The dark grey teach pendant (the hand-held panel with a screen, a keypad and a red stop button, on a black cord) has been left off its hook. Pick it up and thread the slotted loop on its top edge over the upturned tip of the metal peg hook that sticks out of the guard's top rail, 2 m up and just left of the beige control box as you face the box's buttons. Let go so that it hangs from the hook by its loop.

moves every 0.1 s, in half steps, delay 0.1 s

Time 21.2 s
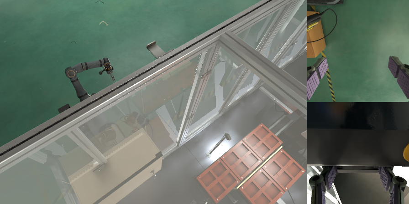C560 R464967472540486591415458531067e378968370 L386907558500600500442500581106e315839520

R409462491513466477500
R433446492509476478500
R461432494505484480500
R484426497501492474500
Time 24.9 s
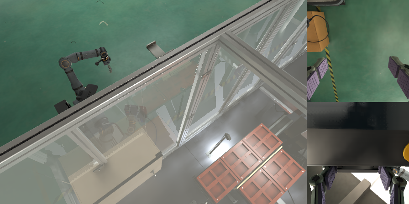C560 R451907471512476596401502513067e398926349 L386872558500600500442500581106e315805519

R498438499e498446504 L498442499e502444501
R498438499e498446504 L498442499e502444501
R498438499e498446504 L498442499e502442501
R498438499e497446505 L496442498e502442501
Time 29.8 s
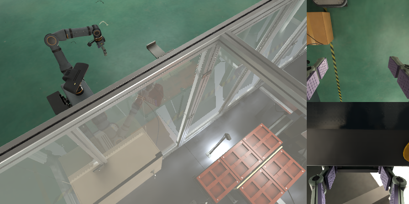C560 R492819481548477585414505550067e419880382 L387815558500600500442500581106e314747520

R556386454504544495500
R548378441506548496500
R539374430506552496500
R529372421506554496500
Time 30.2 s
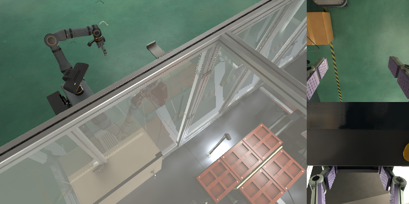C560 R501804475565477572427505568067e429878390 L387815558500600500442500581106e314747520

R521374415506556496500
R516376412505556498500
R511380410505556498500
R503384406505554498500
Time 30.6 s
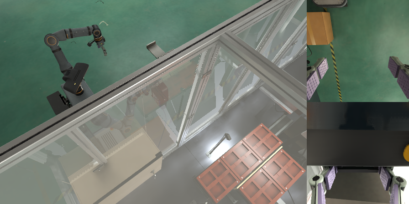C560 R505786463583477551449505586067e436874405 L387815558500600500442500581106e314747520

R499386402505554498500
R492390398504554497500
R486392396504554497500
R480394395504554497500
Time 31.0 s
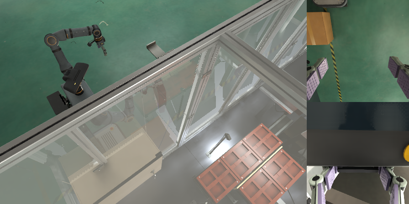C560 R506770449594477525475505597067e441865425 L387815558500600500442500581106e314747520

R476394393504554495500
R474396394504556497500
R472396393502556496500
R470398392502554496500
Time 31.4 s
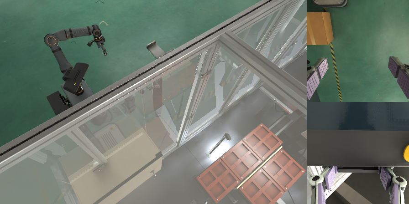C560 R503755433597477498504505600067e445851439 L387815558500600500442500581106e314747520

R468398391502554496500
R466398390502554496500
R466398390500554496500
R464398391500554496500
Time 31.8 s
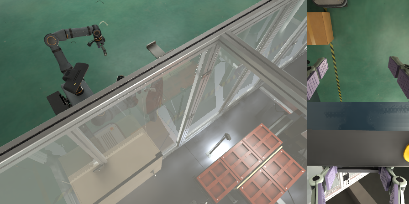C560 R499741417593478470531504595067e452835444 L387815558500600500442500581106e314747520

R464400391498554495500
R464400391499554497500
R463402393499554497500
R464408400499550497500
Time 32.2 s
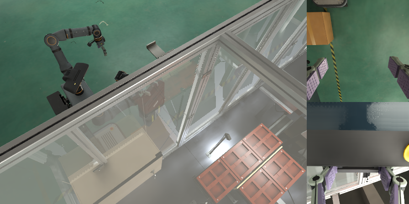C560 R494727400581478445557504582067e459820440 L387815558500600500442500581106e314747520

R467416408497546496500
R470426423496538498500
R476438435496532498500
R480450450498524499500
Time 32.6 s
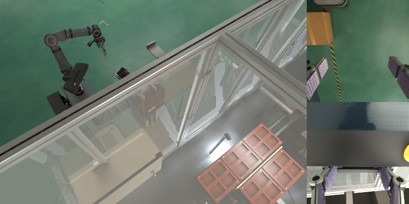C560 R490715386565478428575504566067e464808434 L387815557500600500442500581106e314747520

R484462464499518497500
R488474479499512497500
R492482489
hold
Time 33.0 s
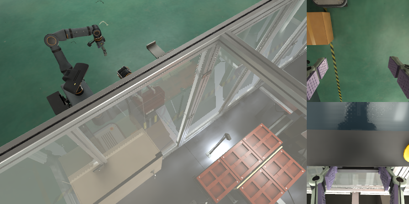C560 R488710381558478422581504559067e466803431 L387815557500600500442500581106e314747520

hold
hold
hold
R494494499496500498500
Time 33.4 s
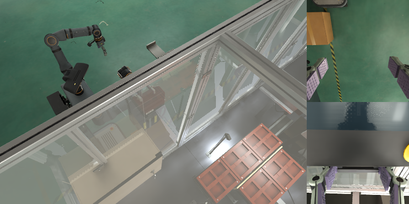C560 R488710381557477421581504558067e466802431 L387815558500600500442500581106e314747520

hold
R494494499496500500500
hold
hold
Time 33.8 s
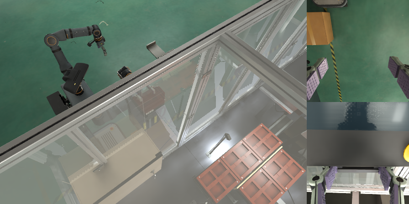C560 R488710381557477421581505558067e466803430 L387815557500600500442500581106e314747520

R495492497497500496500
hold
hold
hold
